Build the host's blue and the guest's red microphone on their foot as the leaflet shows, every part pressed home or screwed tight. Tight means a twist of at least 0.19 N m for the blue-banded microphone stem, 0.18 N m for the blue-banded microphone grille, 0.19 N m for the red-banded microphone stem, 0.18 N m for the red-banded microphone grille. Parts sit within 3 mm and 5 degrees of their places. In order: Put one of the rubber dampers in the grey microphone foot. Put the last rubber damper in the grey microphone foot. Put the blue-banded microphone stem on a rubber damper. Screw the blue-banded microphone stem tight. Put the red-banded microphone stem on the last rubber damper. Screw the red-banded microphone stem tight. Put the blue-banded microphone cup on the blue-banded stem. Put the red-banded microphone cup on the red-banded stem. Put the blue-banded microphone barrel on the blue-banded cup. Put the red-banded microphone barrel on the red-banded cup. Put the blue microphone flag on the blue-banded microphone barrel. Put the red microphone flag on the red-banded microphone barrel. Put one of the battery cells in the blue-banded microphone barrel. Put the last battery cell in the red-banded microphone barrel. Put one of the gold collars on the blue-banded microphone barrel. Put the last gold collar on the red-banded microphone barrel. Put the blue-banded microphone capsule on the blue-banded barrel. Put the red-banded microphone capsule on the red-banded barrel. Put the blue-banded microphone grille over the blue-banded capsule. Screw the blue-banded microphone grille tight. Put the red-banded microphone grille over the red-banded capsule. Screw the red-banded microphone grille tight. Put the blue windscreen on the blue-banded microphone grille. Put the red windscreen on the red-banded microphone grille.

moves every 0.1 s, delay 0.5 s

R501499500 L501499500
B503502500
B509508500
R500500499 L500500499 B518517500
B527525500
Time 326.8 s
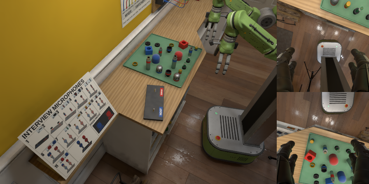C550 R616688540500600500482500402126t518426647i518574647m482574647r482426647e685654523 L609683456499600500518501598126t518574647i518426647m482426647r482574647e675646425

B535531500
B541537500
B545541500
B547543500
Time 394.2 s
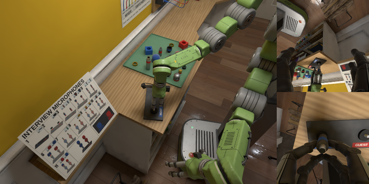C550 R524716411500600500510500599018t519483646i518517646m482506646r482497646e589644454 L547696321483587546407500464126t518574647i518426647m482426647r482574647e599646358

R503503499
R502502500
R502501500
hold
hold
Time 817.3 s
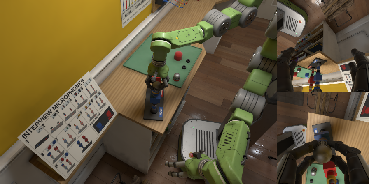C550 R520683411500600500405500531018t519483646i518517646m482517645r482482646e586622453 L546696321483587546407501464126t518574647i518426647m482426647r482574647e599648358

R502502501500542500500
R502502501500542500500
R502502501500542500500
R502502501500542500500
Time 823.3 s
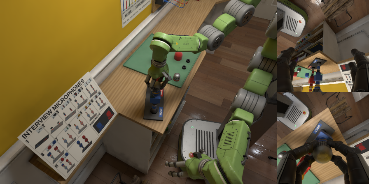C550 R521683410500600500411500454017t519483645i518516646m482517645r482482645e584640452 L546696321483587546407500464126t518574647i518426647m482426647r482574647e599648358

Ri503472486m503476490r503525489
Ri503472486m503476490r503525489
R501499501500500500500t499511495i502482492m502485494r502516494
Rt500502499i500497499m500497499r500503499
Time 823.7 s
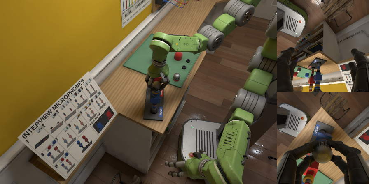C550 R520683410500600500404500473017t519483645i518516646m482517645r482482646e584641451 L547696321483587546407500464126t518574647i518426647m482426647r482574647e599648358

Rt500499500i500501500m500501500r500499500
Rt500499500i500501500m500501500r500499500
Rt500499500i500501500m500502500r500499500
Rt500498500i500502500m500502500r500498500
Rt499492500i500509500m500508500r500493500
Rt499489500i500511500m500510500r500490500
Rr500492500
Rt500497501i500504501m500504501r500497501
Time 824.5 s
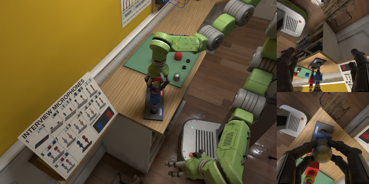C550 R520683410500600500404500474023t519481646i518519646m482520646r482479646e584640451 L546696321483587546407500464126t518574647i518426647m482426647r482574647e599648358

R502500501500496500500
R502501501500487500500i500499500r500501500
R502501501500476500500
R502500501500463500500
R501499501500453500500
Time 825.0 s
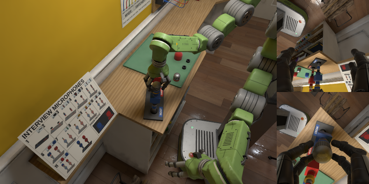C550 R520683410500600500404500474043t518470646i518529646m482529646r482471646e584641451 L546696321483587546407500464126t518574647i518426647m482426647r482574647e599648358

R501499501500450500500
R501499501500450500500
R502499501500449500500
R502499501500449500500
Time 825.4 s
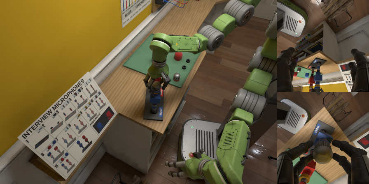C550 R521684410500600500414500450042t519471647i518529646m482529647r482471647e584640452 L546696321483587546407500464126t518574647i518426647m482426647r482574647e599648358

R501499501500449500500
R501499501500450500500
R501499501500450500500
R502499501500449500500
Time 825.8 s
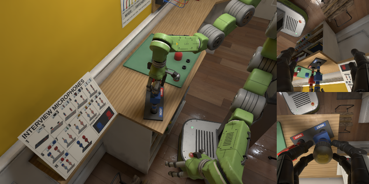C550 R521684411500600500471500404042t519471647i518529646m482529647r482472646e585639452 L546696321483587546407500464126t518574647i518426647m482426647r482574647e599648358

R502499501500449500500
R501499501500450500500
R501499501500450500500
R501499501500449500500
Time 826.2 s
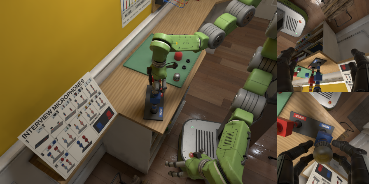C550 R521683411500600500545500410042t519471647i518529646m482529647r482471646e585637452 L546696321483587546407500464126t518574647i518426647m482426647r482574647e599648358

R502499501500449500500
R502499501500449500500
R501499501500449500500
R501499501499450500500
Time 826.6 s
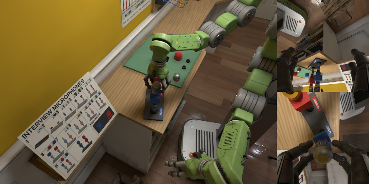C550 R521683411500600500594500466042t519471647i518529646m482529647r482471646e585635452 L546696321483587546407500464126t518574647i518426647m482426647r482574647e599648358

R502499501499450500500
R502499501500450501500
R501499501500449501500
R502499501500449500500
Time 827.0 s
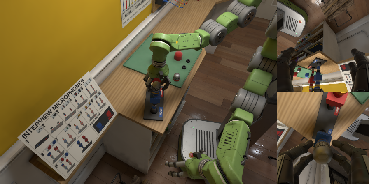C550 R521683412500600501592499540042t519471647i518529646m482529647r482471646e585633452 L546696321483587546407500464126t518574647i518426647m482426647r482574647e599648358

R501499501500449500500
R501499501500449500500
R501499501500450500500
R502499501500450500500
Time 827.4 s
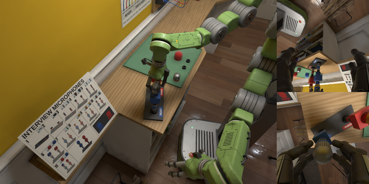C550 R521683412500600500539500592042t519471647i518529646m482529647r482471646e586630453 L546696321483587546407500464126t518574647i518426647m482426647r482574647e599648358

R502499501499449500500
R501499501499453500500
R501499501500462500500
R501499500500473500500
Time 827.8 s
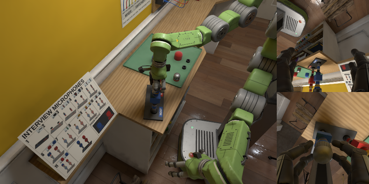C550 R520683411500600500465500594042t519471647i518529646m482529647r482471646e586627453 L546696321483587546407500464126t518574647i518426647m482426647r482574647e599648358

R501499501500487500500
R501499501
hold
hold
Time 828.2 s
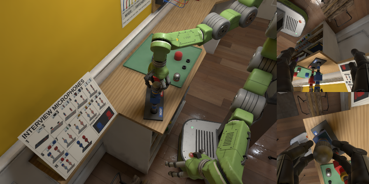C550 R520683411500600500412500548042t519471647i518529646m482529647r482471646e586625453 L546696321483587546407500464126t518574647i518426647m482426647r482574647e599648358

hold
hold
R502500501
hold
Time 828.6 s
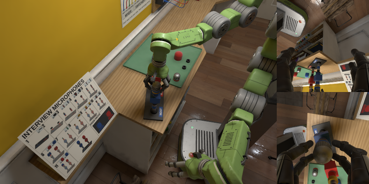C550 R520683411500600500405500532042t519471647i518529646m482529647r482471646e586624453 L546696321483587546407500464126t518574647i518426647m482426647r482574647e599648358

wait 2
Rt500505500i500496500m500495500r500504500
Ri500495500r500505500
Rt500505500m500495500
Rt500505500i500495500m500495500r500505500
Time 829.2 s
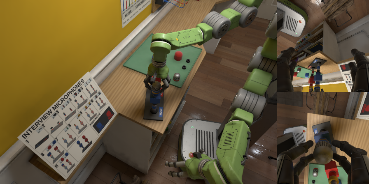C550 R520683411500600500405500532042t519471647i518529646m482529647r482471646e586624453 L546696321483587546407500464126t518574647i518426647m482426647r482574647e599648358

Rt500505500i500496500m500495500r500505500
Rt500505500i500495500m500495500
Rt500505500i500496500m500495500r500505500
Rt500501500i500495500m500498500r500505500
Rt500503499i500496499m500495499r500504499
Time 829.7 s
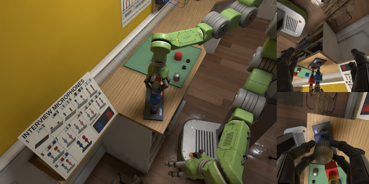C550 R520683411500600500405500532031t519477647i518524646m482524647r482476646e586624453 L546696321483587546407500464126t518574647i518426647m482426647r482574647e599648358

Rt500511496i500485495m500484494r500514495
Rt500519492i500475489m500473488r500524489
Rt500521490i500471486m500471485r500528486
Ri500473487
Rt499519491m500473487
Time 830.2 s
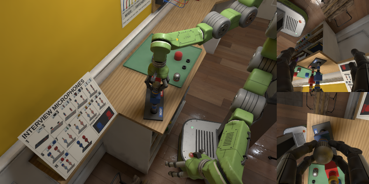C550 R520683411500600500405500532021t519482647i518519647m482519647r482481647e586624453 L546696321483587546407500464126t518574647i518426647m482426647r482574647e599648358

hold
Rr500526488
hold
R501497501
hold
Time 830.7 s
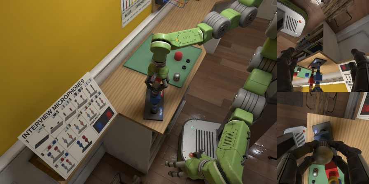C550 R520684411500600500405500532018t519484646i518518646m482517646r482483646e586624453 L546696321483587546407501464126t518574647i518426647m482426647r482574647e599648358

hold
R502497501500501500500
R502498501500505500500
R501499501500509501500
R501499501500514501500
R502500501500518500500
R501500501500519500500
R501501501500518500500
R502502501500518500500
R502502501500519500500
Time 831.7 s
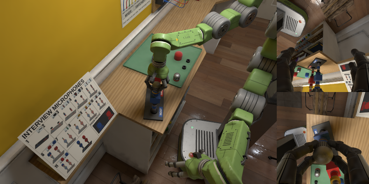C550 R520684411500600500409500541018t519484646i518518646m482517646r482483646e586625453 L546696321483587546407500464126t518574647i518426647m482426647r482574647e599648358

R502502501500519500500
R501502501500519500500
R501501501500518500500
R502501501500518500500
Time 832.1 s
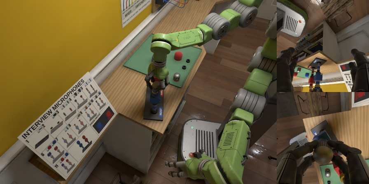C550 R520684411500600500423500564018t519484646i518518646m482517646r482483645e586626453 L547696321483587546407500464126t518574647i518426647m482426647r482574647e599648358

R502501501500519500500
R502501501500519500500
R501502501500518499500i501473487m501473488r501526488
R502501501500518499500
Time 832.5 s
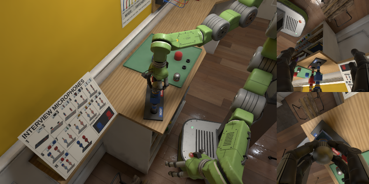C550 R520684411499600500445500583018t519484646i518518646m482517646r482483645e586628453 L546696321483587546407500464126t518574647i518426647m482426647r482574647e599648358

R502501501500519500500
R501501501500519500500
R502501501500518500500
R502501501500518500500i501473487m501473488r501526488
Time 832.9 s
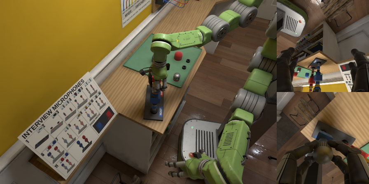C550 R520684411499600500470500595018t519484646i518518646m482517646r482483645e586629453 L546696321483587546407500464126t518574647i518426647m482426647r482574647e599648358

R502501501500518500500i501473487m501473488r501526488
R501501501500519500500i501473487m501473488r501526488
R501501501500519500500i501473487m501473488r501526488
R502501501500518500500i501473487m501473488r501526488
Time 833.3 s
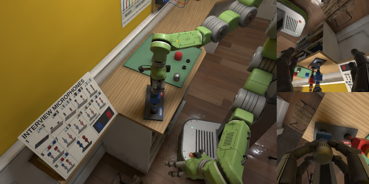C550 R520684411500600500497500600018t519484646i518518646m482517646r482483645e586630453 L546696321483587546407500464126t518574647i518426647m482426647r482574647e599648358

R502501501500518500500i501473487m501473488r501526488
R502501501500519500500i501473487m501473488r501526488
R501501501500519500500i501473487m501473488r501526488
R502501501500518500500t498518492i501473487m502473488r501526488
